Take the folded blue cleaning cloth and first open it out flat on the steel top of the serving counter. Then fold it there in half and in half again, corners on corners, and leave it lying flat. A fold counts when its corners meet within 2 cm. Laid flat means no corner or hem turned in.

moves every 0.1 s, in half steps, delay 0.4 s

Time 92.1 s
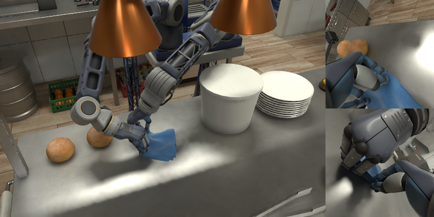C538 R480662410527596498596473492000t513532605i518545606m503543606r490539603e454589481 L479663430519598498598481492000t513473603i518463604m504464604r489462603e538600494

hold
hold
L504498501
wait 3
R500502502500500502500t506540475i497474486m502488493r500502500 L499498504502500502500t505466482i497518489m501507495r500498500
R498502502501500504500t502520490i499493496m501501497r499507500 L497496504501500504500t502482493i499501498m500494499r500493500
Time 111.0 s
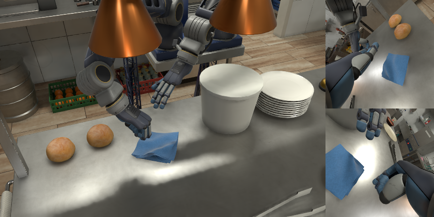C538 R481641400500600500596500471000t517537567i514540605m505537562r492534555e467570481 L505631436500600501568500573024t551415563i522382584m504375589r485384587e566545511

Lt478530496r503533458
Lt485519495m501505487
Lt494507498i500504499m501502494
R499500504 L500498500t497503498i500504499m500500495r500500497
R485512513500498502500 L499516475498490500500i500504499m500500496
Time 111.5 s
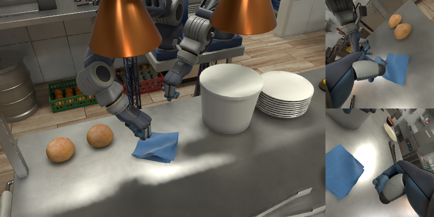C538 R481641400500600500596500471000t517537567i514540605m505537562r492534555e467570481 L505631436500600501568500573000t529450572i514451607m505461573r491465570e566545511

R464528528 L499538443498478500500i500504499
R455538534500496500500 L499548424500472500500
R455538534 L501550421500470500500i500501500
R464538528498496500500 L501550421498470500500
R471538523 L501550423498470500500
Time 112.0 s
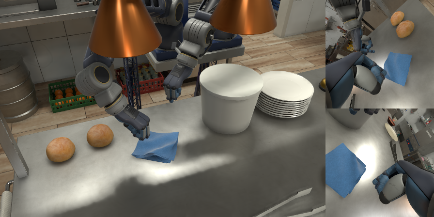C538 R479643401499600500596501472000t517537567i514540605m505537562r492534555e466570481 L504633432500600500564500577000t518462568i514458605m505464562r492466556e564547510

R485538515 L500550437498476500500
R494536509 L500550457498484500500
R499534504 L500548478498490500500
R502532502 L500548492
R504524501 L500544500
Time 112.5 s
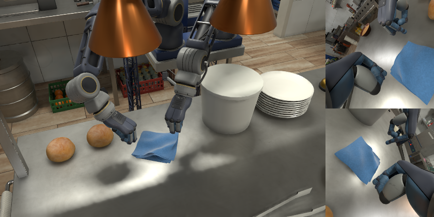C538 R469654408500600500597500475000t517537567i514540605m505537562r492534555e458573484 L505648410500600501541499591000t518463568i514459605m505464562r492466556e550564500

R506520501 L502536502
R506516501 L502526502
R506512501 L502520502
R504506503 L502512502
hold
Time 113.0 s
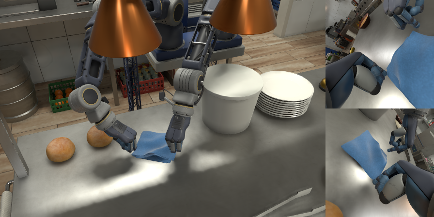C538 R469663409500600500597500475000t517537567i514540605m505537562r492534555e457578483 L505661405500600500535500594000t518463568i514459605m505464562r492466556e545577496

R502498502
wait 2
L502500502
L506504503
L506504503
L503504505
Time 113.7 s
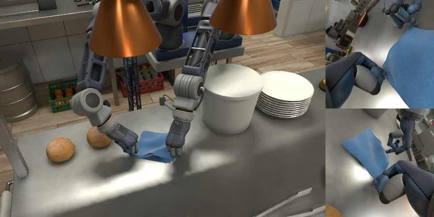C538 R470666408500600500597500475000t517537567i514540604m505537562r492534555e457580482 L505665405500600500535500594000t518463568i514459605m505464562r492466556e544580495

hold
L503504505500500500500
hold
hold
L499504504
Ri500499500 L497504504
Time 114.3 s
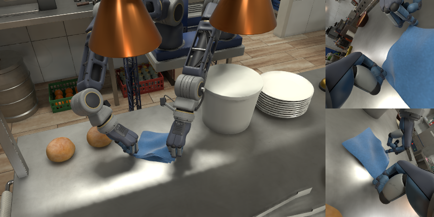C538 R470666409500600500597500475000t517537567i514540604m505537562r492534555e457580482 L505665405500600500535500594000t518463568i514460605m505464562r492466556e545580495

L495502503
L495502503
L495504505
L493504505
L493504505
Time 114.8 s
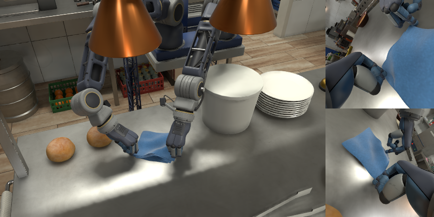C538 R470666408500600500597500475000t517537567i515540604m505537562r492534555e457580482 L505665405500600499535501594000t518463568i515461604m505464562r492466556e545580495

Ri500501500 L493504505i500498501
L495506505
L495506505
Li499497501
Ri500501500 L497506506i499496501
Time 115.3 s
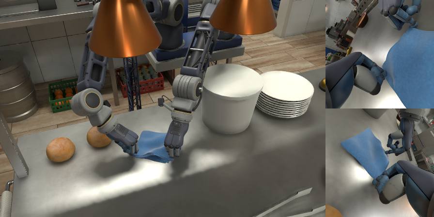C538 R470666409500600500597500475000t517537567i515539604m505537562r492534555e457580482 L503665405500600499535501594000t518463568i515461604m505464562r492466556e544581495

hold
hold
Ri500501500
hold
Li499495502
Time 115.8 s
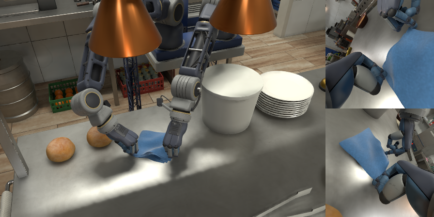C538 R470666409500600500597500475000t517537567i515538604m505537562r492534555e457580482 L502666405500600499535501594000t518463568i515461604m505464562r492466556e543581495

R500490502i500501500 L499498504
R497480504 L499488504
R500470502 L499480504i499495501
R504466499 L500476502i500499500
R513460494 L496472499i500502500
R522456492 L490468498i501504499
R531450490 L484464497i501503499
R533450490 L481464494
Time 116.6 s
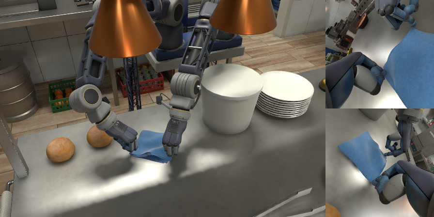C538 R469661408500600500597500475000t517537568i515537603m505537562r492534555e457578483 L502663406500600500535500594000t518463568i514457605m505464562r492466556e543580496

R522464492 L487474495
R509486498 L494490501
Li499500500
hold
Li500499500
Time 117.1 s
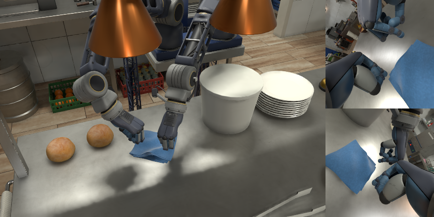C538 R476650405500600500597500475000t517537568i515537603m505537562r492534555e461572483 L498655404500600500535500594000t518463568i515462604m505464562r492466556e541578496

Li500498501
R504502503499498496500 L500500500498498502500
R508514500497496483500i500501500 L497510493493490503500i500499500
R511526498495494473500 L496520487489486504500i500499500
R511530496492494468500 L494520487487486504500
R511528498492494470500 L496516491489488504500
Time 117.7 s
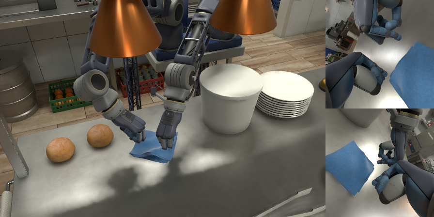C538 R476649405500600499597500475000t517537568i515537603m505537562r492534555e462571483 L498655404500600499535500594000t518463568i515461604m505464562r492466556e541578497

R510526500495494475500 L497516495493492503500
R506524499497496483500 L500516498
R504522501498498491500 L500514502
R502520502 L502512502
R502518502 L502514502
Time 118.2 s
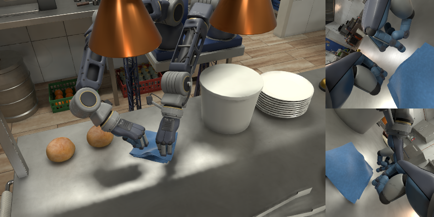C538 R480657404525597495595475481000t517536568i515537603m505537562r492534555e456584482 L497660400497600491525510596000t518463568i515462604m505464562r492466556e535581498

R502514502 L502512502
hold
hold
hold
R502498502
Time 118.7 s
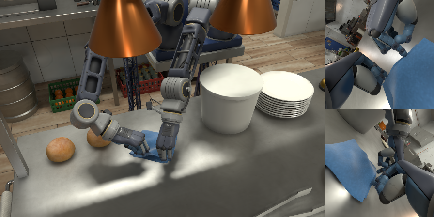C538 R481663404531595495593469483000t517536568i515537603m505537562r492534555e455593481 L497664400497599490524510597000t518463568i515462604m505464562r492466556e534585497

hold
hold
L502496502
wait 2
L502498502
L502502502
L502508502
L502508502
L502506502
L503508505i499496501
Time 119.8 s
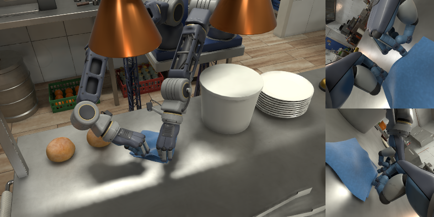C538 R481664404530595495593469482000t517536568i515537603m505537562r492534555e455594480 L497665400497599490524510597000t518463568i515462604m505464562r492466556e534585497

hold
Li499495502
L503508505i499495502
Li499497501
Li499496501
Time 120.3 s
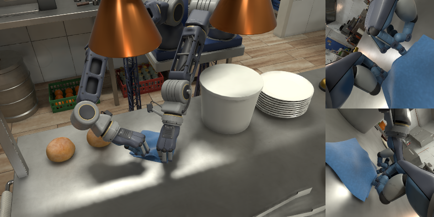C538 R481663404530595495593469482000t517536568i515537603m505537562r492534555e455594480 L497666400497599490524511596000t518463568i515463604m505464562r492466556e534586497

Li499495502
hold
hold
R502500502
R502506500 L503510505i499494502
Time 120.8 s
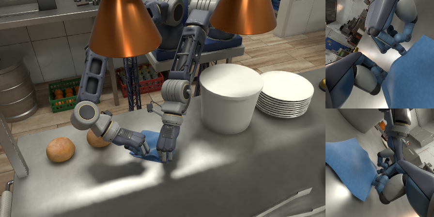C538 R481664404530595495593469482000t517536568i515537603m505537562r492534555e455594480 L497666400497599489524511596000t518463568i515462604m505464562r492466556e534586497

R502508500
R500506502
R500502502 Li498493502
R500502502
R500502502i499502501
R498502502 Li498493502
R495502503i499503501
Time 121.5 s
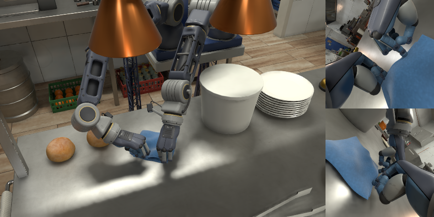C538 R481665403530595495593469482000t517536568i515537603m505537562r492534555e455595480 L497666400497599489524511596000t518463568i515461604m505464562r492466556e534586497

Ri499504501
R495502503i499504501
R495502503i499504501
R495502505
R495502505
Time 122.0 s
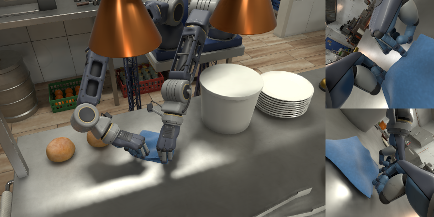C538 R480665403530595494593469483000t517537567i515539604m505537562r492534555e455596480 L497666400497599489524511596000t518463568i514460605m505464562r492466556e534586497

R495502503i499503501
hold
hold
Ri499500500
hold
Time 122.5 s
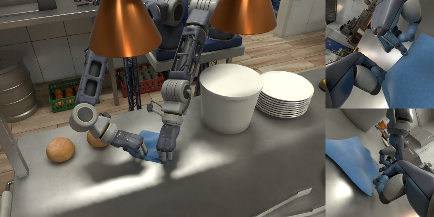C538 R479665404530595494593469482000t517537567i514541605m505537562r492534555e455596480 L497666400497599489524511596000t518463568i514460605m505464562r492466556e534586497

R497502504i500499499
R495502503i500498499
R495500503
R495502503
R493502505
R493500505
Ri500496499
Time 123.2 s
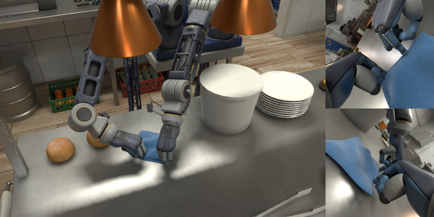C538 R478665404531595494593469483000t517537567i514544605m505537562r492534555e455597480 L497666400497599489524511596000t518463568i514460605m505464562r492466556e534586497

R497502504i500495499 Li499494501
Ri501493498
Ri501492498
Li499494502
Ri501493498 Li498493502
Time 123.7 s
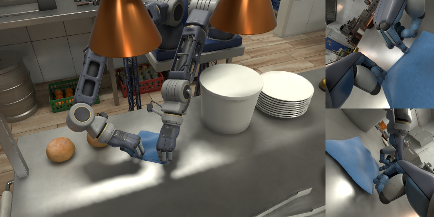C538 R477665404531595494593469483000t517537567i514544606m505537562r492534555e454597480 L497666400497599489524511596000t518463568i514459605m505464562r492466556e534586497

Li499495501
R497502504 Li499498501
hold
R495500503 Li500503499
R495500503 Li500503499
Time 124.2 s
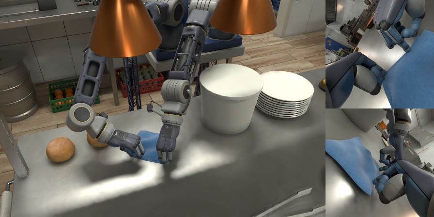C538 R477665404531595494593469483000t517537567i514541605m505537562r492534555e454597480 L497666400497599489524511596000t518463568i514458605m505464562r492466556e534586497

R495502503 Li501504498
R495502503 Li500503499
R495500503 Li500503499
R495500503i500498499 Li500502499
hold
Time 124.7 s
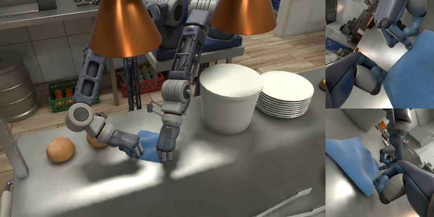C538 R476665404531595494593469482000t517537567i515538604m505537562r492534555e454597481 L497666400497599489524511596000t518463568i515461604m505464562r492466556e534586497

Ri500501500 L505508505
Ri499500500 L505508505
Li500499500
R499490504500500502500i500499499
R501480504501502504500i500499500 L503506505i500500501
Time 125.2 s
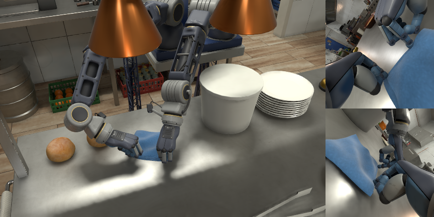C538 R475665404531595495593469483000t517537568i515538604m505537562r492534555e454598481 L497666400497599490524511597000t518463568i516467601m505464562r492466556e534586497

R503468505502504511500 L503498505
R505462505505506517500 L503490507i500500501
R507456505506508522500i500503501 L503476505
R509454504507508526500 L500462502i500499500
R507454505506508530500 L500450502i499495502
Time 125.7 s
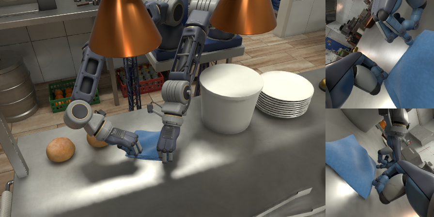C538 R475663404528596495594471481000t517537567i515537604m505537562r492534555e454595481 L497666400497599490524511597000t518463568i516469600m505464562r492466556e534586497

R507456505505510527500 L502448502i499494503
R505470505503506517500 L502464502
R501488504503502507500 Li499497501
R502498502
hold
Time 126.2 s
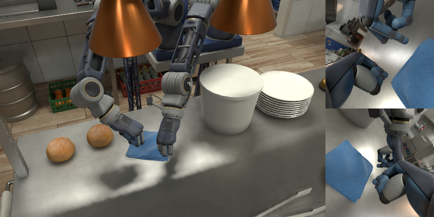C538 R476652405505600499596495473000t517537567i515540605m505537562r492534555e458576483 L497658400497599490524510597000t518463568i516465602m505464562r492466556e534581498

hold
hold
L499498504
hold
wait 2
R490474498 L504466509
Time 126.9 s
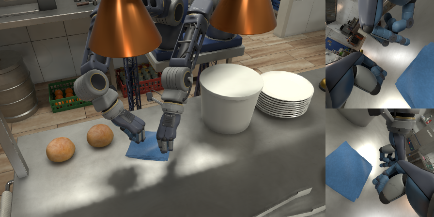C538 R476650405500600501596500471000t517537567i515540605m505537562r492534555e461571483 L497655400497599490524510597000t518463568i515460604m505464562r492466556e535578498

R476452495 L507432516
R472444497498504502500 L508414520
R474448499500508500500 L510420522
R477452502500514500500 L513422527500498500500
R479456504500520500500 L515424536502496498500
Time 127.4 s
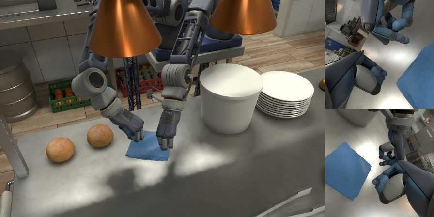C538 R475646405500600500596500471000t517537567i515540605m505537562r492534555e461570483 L498651401497599490524511597000t518463568i515460604m505464562r492466556e535576499

R480458508500522500500 L521424549504494499500
R480460510498524500500 L525428558506492499500
R481462513498526500500 L528430563506492499500
R481462513500526500500 L530430565506492499500
R482460511500526500500 L530430565507492497500
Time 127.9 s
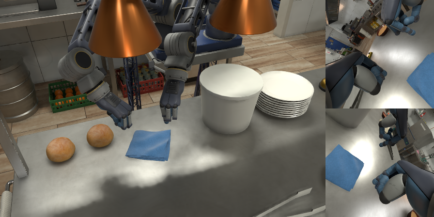C538 R468634404500600500592500460000t517537567i515540605m505537562r492534555e460565487 L501630408498600491522509597000t518463568i515460604m505464562r492466556e538558507

R480460510500526500500 L530430563507492497500
R480462510500526500500 L528430563506490499500
R484464511500524500500 L527436560506492499500
R490476508500516500500 L517460540504496499500
L507484516
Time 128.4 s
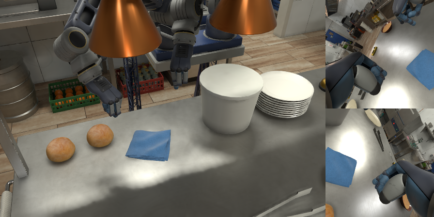C538 R462624407500600500579500439000t517537567i515540605m505537562r492534555e460554494 L508611425499600496515504599000t518463568i515460604m505464562r492466556e542538522

hold
hold
hold
Lt499500506i499493502m500500503r500500501
Lt498507524i499477504m499497518r500502511
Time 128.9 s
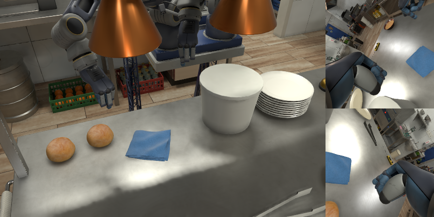C538 R459618408500600500570500428000t517537567i515540605m505537562r492534555e461548499 L513601435500600499510501600000t518463568i515460604m505464562r492466556e546529533

Lt496528536i501466503m498479536r499491533
Lt496543529i502462499m498459537r498461545
Lt497539514i503473497m499451525r498446535
Lt499525501i503483496r499452514
Lt499511499m500483501r500475500
Lt500505499m500494499r500490498
hold
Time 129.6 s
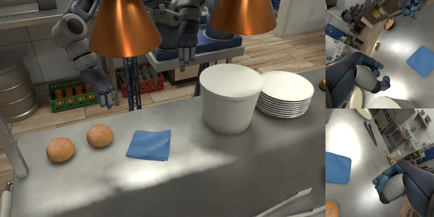C538 R459618408500600500570500428000t517537567i515540605m505537562r492534555e461548499 L513601435500600499510500600034t514484602i515428608m504447597r491459588e546529533

Rt500500504i499505501m500500502
Rt499496521i499519504m499502515r500499508 Lm500499500
Rt497477535i501536503m498518534r499503527
Rt496457531i502537500m498537538r498529545
Rt497459517i504530496m499546528r498554538
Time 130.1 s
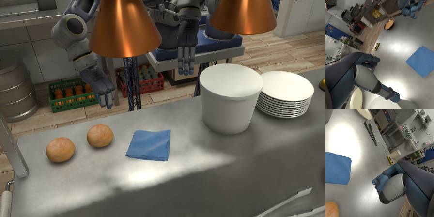C538 R459618408500600500570500428000t517537567i515540605m505537562r492534555e461548499 L513601435500600499510501600081t513510603i517411604m503411605r489411602e546529533

Rt498472503m500534510r499552520
Rt499487498i502509497m500519502r499532502
Rm500510499r500513498
hold
hold
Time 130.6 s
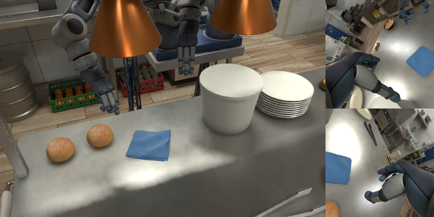C538 R459618408500600500570500428059t514502605i516580607m503568604r490556600e461548499 L513601435500600499510501600081t513510603i518411604m503410605r489410602e546529533

hold
hold
hold
hold
hold
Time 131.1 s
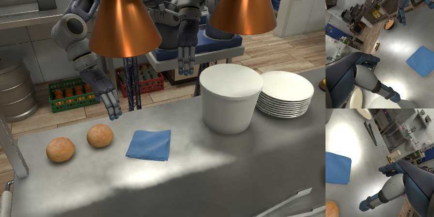C538 R459618408500600500570500428081t512490603i518585606m503589605r490590602e461548499 L513601435500600499510501600081t513510603i518411604m503410605r489410602e546529533

hold
hold
hold
hold
hold
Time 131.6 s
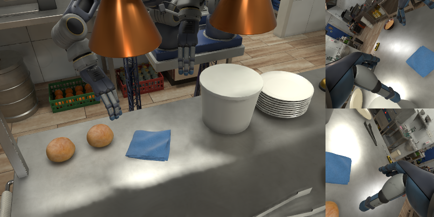C538 R459618408500600500570500428081t512490603i518585605m503590605r490590602e461548499 L513601435500600499510501600081t513510603i518411604m503410605r489410602e546529533

hold
